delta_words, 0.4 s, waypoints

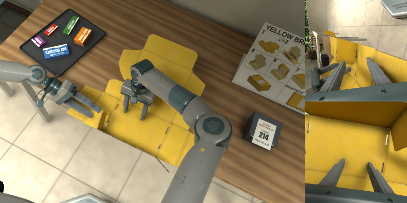R 15 1064 473, -8 98 -19, -91 0 41, 67. L -152 1035 459, 78 55 -29, -56 83 5, 63. Base. Camera 1861, 8 89 45, 100 -9 0

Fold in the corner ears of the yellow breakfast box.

R left 1 down 8 near 4 tipaway 8 tipright 3 close 28 L left 8 up 14 away 36 tipnear 17 ccw 7 tipleft 5 open 2 B500500500
